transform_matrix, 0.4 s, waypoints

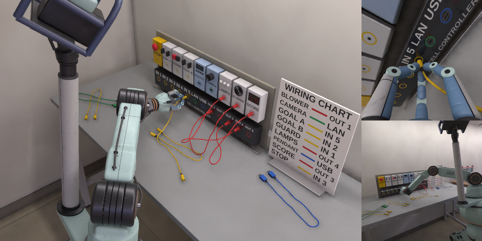R 560 567 75, 97 10 -22, -22 -2 -97, 9, tips 0 -14 147, 11 6 147, -10 5 147. Base. Camera -272 -687 1044, 45 67 -59, 83 -56 -1
matrix: 0.100 -0.224 0.970 0.560 -0.995 -0.020 0.098 0.567 -0.003 -0.974 -0.225 0.075; gripper: 0.009; thumb: 0.000 -0.014 0.147; index: 0.011 0.006 0.147; middle: -0.010 0.005 0.147
base: 0.000 0.000 0.000

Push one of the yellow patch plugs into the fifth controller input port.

matrix: 0.100 -0.224 0.970 0.563 -0.995 -0.020 0.098 0.568 -0.003 -0.974 -0.225 0.076; gripper: 0.000; thumb: 0.000 -0.005 0.144; index: 0.005 0.003 0.143; middle: -0.003 0.002 0.143
